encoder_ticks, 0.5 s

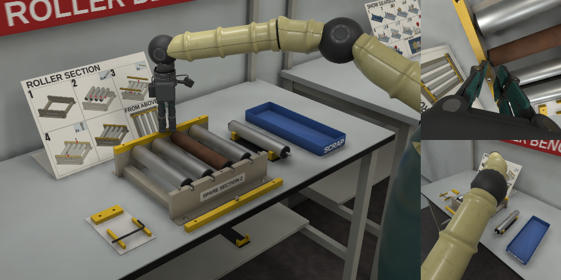R joints 119 -21 49 46 -34 -79 164, 814 348 120, 0 0 -100, -92 40 0, 24. Torso joints 504. Camera -442 853 783, 78 -41 -47, -46 -89 -1
3403,1808,2611,2571,1662,1146,3918,24,504

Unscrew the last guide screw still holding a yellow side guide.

3404,1809,2609,2577,1663,1151,3925,0,504
